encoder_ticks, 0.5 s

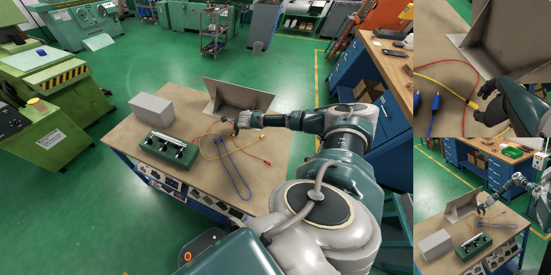R joints 59 76 -92 94 35 -48 87, 496 -466 50, -1 2 -100, 78 -63 -2, 31, tips 14 24 125, 24 70 126, 6 70 125, -10 40 66, -22 39 59. Torso joints 823. Base. Head -30 52. Camera 118 -44 687, 53 -30 -79, -50 -87 0
2716,2913,1002,3117,2452,1506,3042,31,14,24,125,24,70,126,6,70,125,-10,40,66,-22,39,59,823,0,0,2048,1707,2640

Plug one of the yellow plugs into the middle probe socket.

2710,2905,1002,3106,2447,1512,3045,32,15,23,125,24,70,126,6,70,125,-10,41,65,-21,40,59,823,0,0,2048,1709,2640
